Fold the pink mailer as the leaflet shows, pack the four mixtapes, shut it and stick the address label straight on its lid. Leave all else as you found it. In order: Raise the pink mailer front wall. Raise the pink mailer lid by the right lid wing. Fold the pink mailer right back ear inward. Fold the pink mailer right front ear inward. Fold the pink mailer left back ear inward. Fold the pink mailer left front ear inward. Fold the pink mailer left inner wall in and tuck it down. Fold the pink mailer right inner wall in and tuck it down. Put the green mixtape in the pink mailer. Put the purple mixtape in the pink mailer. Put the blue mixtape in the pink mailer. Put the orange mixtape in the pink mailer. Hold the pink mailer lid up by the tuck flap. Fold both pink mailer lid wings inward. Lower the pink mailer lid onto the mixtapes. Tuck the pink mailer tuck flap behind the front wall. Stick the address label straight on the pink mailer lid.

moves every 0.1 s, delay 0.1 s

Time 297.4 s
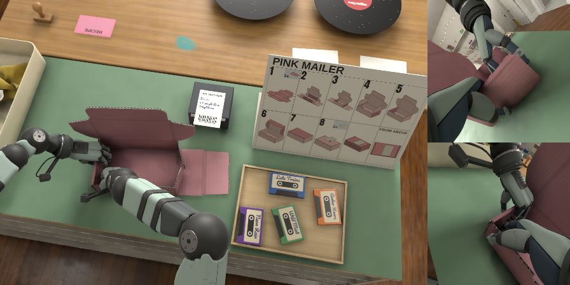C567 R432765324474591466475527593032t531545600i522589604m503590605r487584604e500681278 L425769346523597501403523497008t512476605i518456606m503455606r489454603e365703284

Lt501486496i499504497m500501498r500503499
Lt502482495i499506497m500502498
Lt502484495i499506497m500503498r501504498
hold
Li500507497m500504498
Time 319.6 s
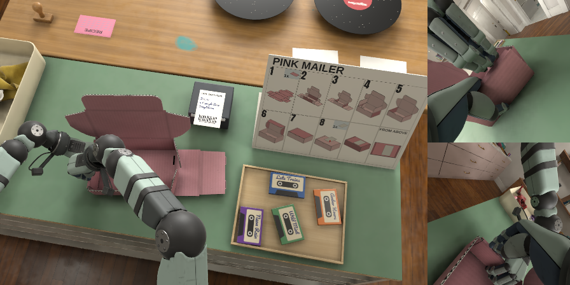C567 R421752330500600500400500506000t511542602i518538604m503542605r490542602e489680278 L421770345521598496403521510003t513468603i517451605m504452604r490452601e369706285

R502502498t505522487i498485492m500488495r500496500
Rt504518490i498488494m500490496
Rt504514494i499491496m500492497
Rt503509496i499493497m499493497
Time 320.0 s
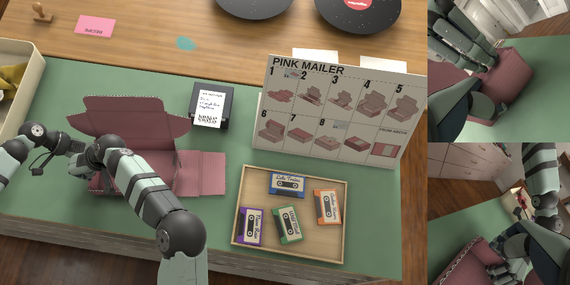C567 R421752330500600500400500505000t511541602i518538604m505542606r490539602e489680278 L421770345520598496403521510003t513468603i517451605m504452604r490452601e369706285

Rt502504499i500496499m499495498
Rt503502499i500498499
hold
hold
Rm500496498
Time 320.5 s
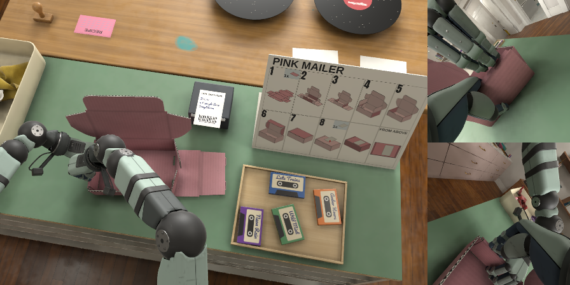C567 R421752330500600500400500505000t510539603i517538604m504542606r490538602e489680278 L421770345520598496403521510003t513468603i517451605m504452604r490452601e369706285

R502503499
R502504499
R502506499e500508504
R502507499
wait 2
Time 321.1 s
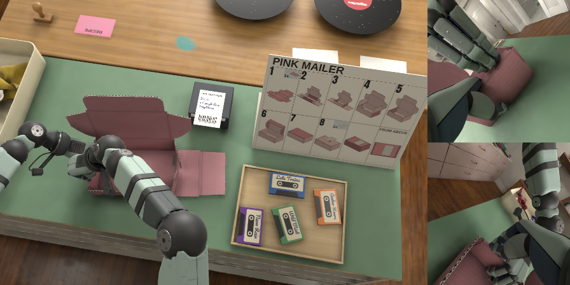C567 R421752330499600501400499505000t510539603i517538604m503541605r490538602e490681279 L421770345520598496403520510003t513468603i517451605m504452604r490452601e369706285

R503508499
R503509499
R503510499
R503511499
Lr501504498
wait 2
R503512499
R503513499
R503514499
hold
R503515498
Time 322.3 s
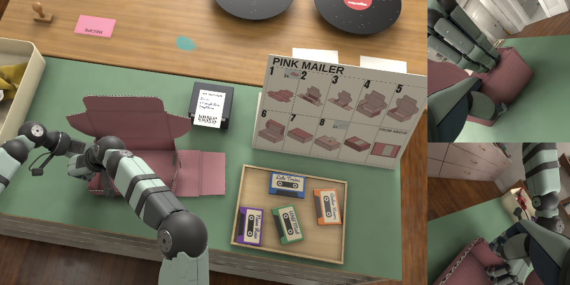C567 R421752330499600501400499505000t510538603i517537604m504540604r490538602e490682279 L421770345520598497403520510003t513468603i517451605m504452604r490452600e369707285

hold
hold
Lt500475488i499517493r500503499
Lt498483493i500513495m500506497r500501499
Lt498487495i501511496m500505498
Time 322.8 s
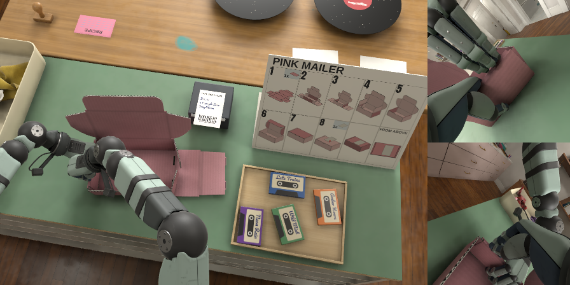C567 R421752330499600502400499505000t510538603i517537604m504541604r490538602e490682279 L421770345520598496403521510004t512468604i515452605m504452604r490452600e369707285

Lt499490496i502509496m500504498
Lt499491497i500507498m500503499r500499500
Lt499492497i500505498
Lt499494498m500502499r500498501
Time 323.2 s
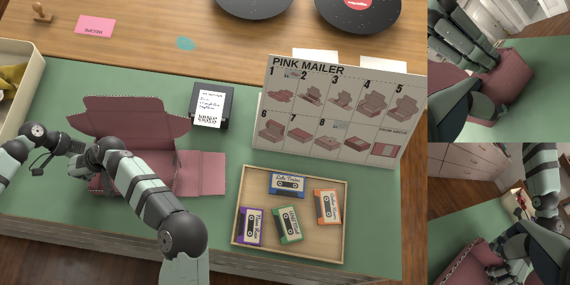C567 R421752330499600502400499505000t510538603i517537604m504541604r490538602e490682279 L421770345520598496403521510006t512470604i518451605m503451605r490451600e369707285

Lt500494498i500505498r500497501
Lt500495499m501502499
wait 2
R503509498 Lm500502499r500499501
R503504498
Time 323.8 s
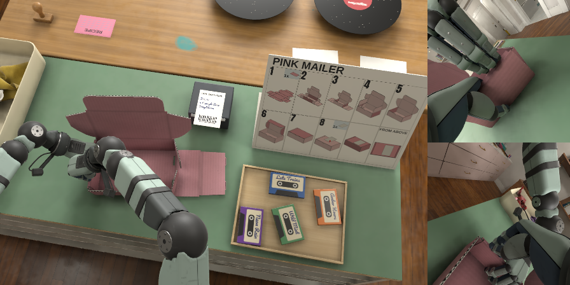C567 R421752330499600502400499505000t510538603i517537604m503541605r490538602e490681279 L421770345521598497403521511007t513470604i518450605m504450605r490447602e369707285

R504502498
R506501499 Lt499496499i499505499r500501500
hold
R504502499
